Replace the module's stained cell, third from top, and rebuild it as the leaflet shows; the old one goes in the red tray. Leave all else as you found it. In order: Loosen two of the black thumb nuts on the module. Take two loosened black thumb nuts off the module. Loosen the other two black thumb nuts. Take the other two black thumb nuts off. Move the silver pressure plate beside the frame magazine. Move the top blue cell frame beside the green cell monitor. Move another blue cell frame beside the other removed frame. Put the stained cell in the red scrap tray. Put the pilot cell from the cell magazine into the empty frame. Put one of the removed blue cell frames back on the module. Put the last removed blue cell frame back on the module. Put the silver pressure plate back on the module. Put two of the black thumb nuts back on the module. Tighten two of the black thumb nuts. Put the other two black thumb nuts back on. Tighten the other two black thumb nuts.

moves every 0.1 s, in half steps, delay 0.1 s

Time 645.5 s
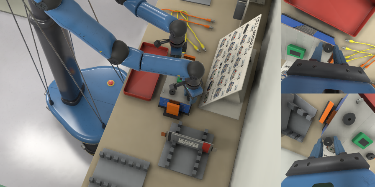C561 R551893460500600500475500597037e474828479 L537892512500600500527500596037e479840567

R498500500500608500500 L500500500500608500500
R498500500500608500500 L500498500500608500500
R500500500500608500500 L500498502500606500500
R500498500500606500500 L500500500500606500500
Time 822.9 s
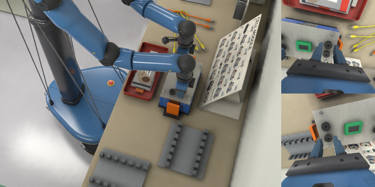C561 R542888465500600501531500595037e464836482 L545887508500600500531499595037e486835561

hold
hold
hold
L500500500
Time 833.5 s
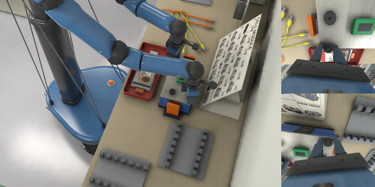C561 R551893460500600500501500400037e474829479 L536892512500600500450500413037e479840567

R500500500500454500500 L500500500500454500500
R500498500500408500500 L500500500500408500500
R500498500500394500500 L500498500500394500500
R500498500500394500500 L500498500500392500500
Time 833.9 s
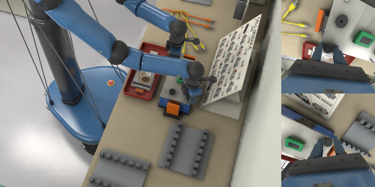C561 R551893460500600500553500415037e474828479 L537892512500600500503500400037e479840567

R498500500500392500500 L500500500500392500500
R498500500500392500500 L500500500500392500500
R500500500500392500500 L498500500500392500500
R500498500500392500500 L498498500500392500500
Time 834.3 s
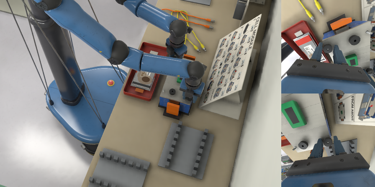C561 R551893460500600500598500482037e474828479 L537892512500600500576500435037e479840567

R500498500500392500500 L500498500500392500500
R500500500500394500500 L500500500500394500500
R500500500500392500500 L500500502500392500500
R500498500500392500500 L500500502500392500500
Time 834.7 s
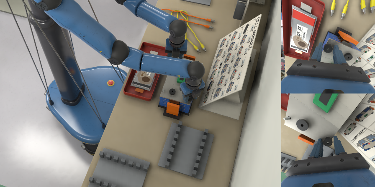C561 R551893460500600500580500560037e474828479 L537892512500600500599500512037e479840567

R498498500500394500500 L500498500500394500500
R498500500500392500500 L498498500500392500500
R500500500498392500500 L498500500500392500500
R500498500498392500500 L500500500500392500500
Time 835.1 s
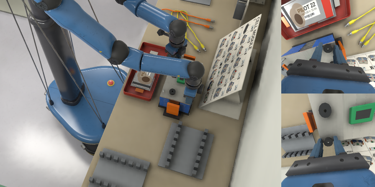C561 R551893460500600500510500600037e474829479 L536892512500600500558500581037e478841567

R500498502500392500500 L500498500500392500500
R498500500500394500500 L500498500500392500500
R498500500500394500500 L500500500500394500500
R500500500500392500500 L500500500500394500500
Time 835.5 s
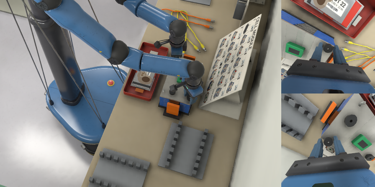C561 R551893460500600500434500575037e473829479 L537892512500600500480500598037e479840567

R500498500500392500500 L500498500500392500500
R500498500500392500500 L500498500500392500500
R500500500500392500500 L498500500500392500500
R500500500498392500500 L498500500500392498500
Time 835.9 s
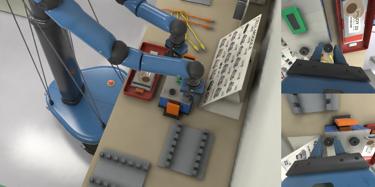C561 R551892460500600500400500501037e474829479 L537892512500600500414499551037e479840567

R500498500498394500500 L500500500500392498500
R498498502500394500500 L500498500500392500500
R498500500500392500500 L500498500500394500500
R500500500500400500500 L500500500500402500500
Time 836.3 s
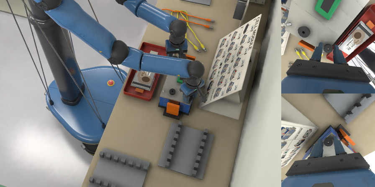C561 R551892460500600500431500427037e473829479 L537892512500600500404500471037e479840567

R500500500500438500500 L500500500500438500500
L500498500500478500500
R500500500500498500500
R500498500500500500463 L498500500500500498463
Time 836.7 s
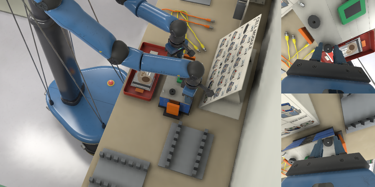C561 R551893460500600500454500411037e474829479 L537892512500600500416500446037e479840567

hold
hold
hold
hold
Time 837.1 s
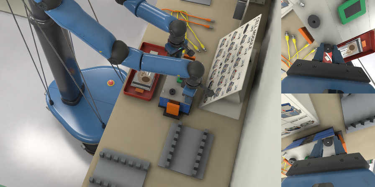C561 R551892460500600500454500411028e474829479 L537892512500600500416501446028e479840567

hold
R500500500500508500500 L500498500500508500500
R500500500500546500500 L500500500500546502500
R500500500500586500500 L500500500500588502500
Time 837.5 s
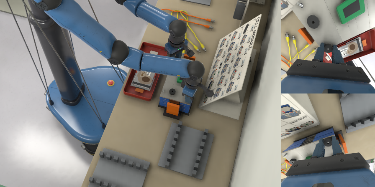C561 R551892460500600500441500419027e474829479 L537892512500600500409500459028e479840567

R500500500500604500500 L500500500500604500500
R500500500500608500500 L500500500500606500500
R500500500500608500500 L500500500500608502500
R500500500500608500500 L500500500500608502500
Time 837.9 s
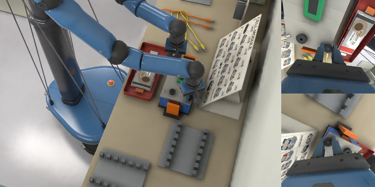C561 R551892460500600500401500488027e474828479 L537892512500600500408500538028e479840567

R500500500500608500500 L500500500500608502500
R500500502500608500500 L500500500500608502500
R500500502500608500500 L500500500500608502500
R502500500500608500500 L500500500500608502500
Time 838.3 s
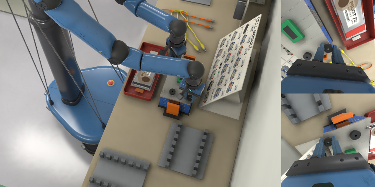C561 R551892460500600500424500565027e474828479 L537892512500600500466500594028e479840567

R502500500500608498500 L500500500500608500500
R502500500500608498500 L500500500502608500500
R502500500500606500500 L500500500502608500500
R502500500500606500500 L500500500502608500500
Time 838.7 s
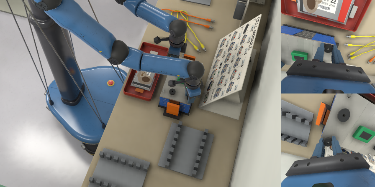C561 R551892460500600500496500600027e474829479 L537892512500600500546500589028e479840567

R502500500500608500500 L500500500502608500500
R502500500500608500500 L500500500502608500500
R502500500498608500500 L500500500502608500500
R502500500498608500500 L500500500502608500500
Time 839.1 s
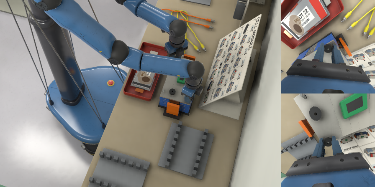C561 R551892460500600500571500571027e474829479 L537892512500600500597500526028e479840567

R502500498500608500500 L500500500500608500500
R502500498500608500500 L500500500500608500500
R502500498498608500500 L500500500500608500500
R502500498498608500500 L500500500500606500500
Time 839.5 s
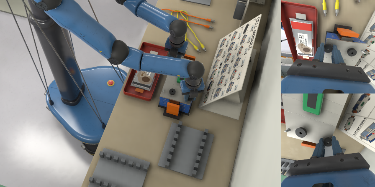C561 R551893460500600500600500495027e474828479 L537892512500600500584500446028e479840567

R500500498500608500500 L500500500500606500500
R500500498500608500500 L500500500500608500500
R500500498500608500500 L500500500500608500500
R500500498500608500500 L500500500500608500500
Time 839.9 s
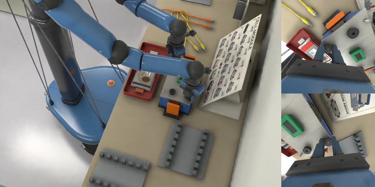C561 R551893460500600500564500423027e474828479 L537892512500600500517500402028e479840567

R500500498500608500500 L500500500500608500500
R500500500500600500515 L500500500500600500514
R500500500498562500510 L500500500500562500509
L500500500500522500500
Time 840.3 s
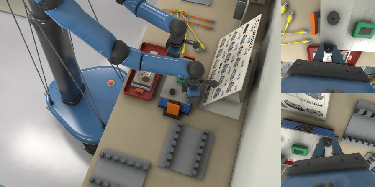C561 R551893460500600500501500400033e474828479 L537892512500600500452500412036e479840567

R500500500500502500500
hold
hold
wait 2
R498500500500454500500 L500500500500454500500
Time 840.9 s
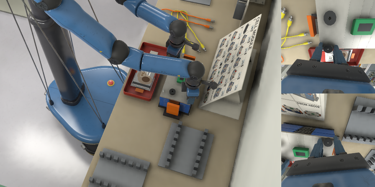C561 R551893460500600500501500400037e474828479 L537893512500600500450500413037e479840567

R498500500500408500500 L500500500500408500500
R500500500500394500500 L500498500500392500500
R500500500500394500500 L500498500500392500500
R500500500500392500500 L500500500500392500500
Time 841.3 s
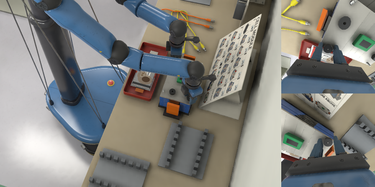C561 R551893460500600500561500421037e474828479 L537892512500600500514500401037e479840567

R500498500500392500500 L498500500500392500500
R500498500500392500500 L498498500500392500500
R498500500500392500500 L500500500500392500500
R498500500500392500500 L500500500500392500500
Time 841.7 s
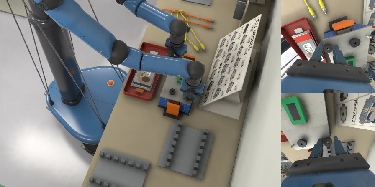C561 R551893460500600500600500492037e473829479 L537892512500600500583500444037e479840567

R500500500500392500500 L500498500500394500500
R500500500500392500500 L500500502500392500500
R500498500500392500500 L500500502500392500500
R500498500498392500500 L498500500500392500500
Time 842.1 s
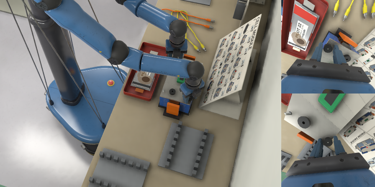C561 R551893460500600500573500568037e473829479 L537893512500600500597500523037e479840567

R500500500498394500500 L498498500500392500500
R498500502500392502500 L500498500500392500500
R500498500500392502500 L500500500500394500500
R500500500500394500500 L500500500500394500500
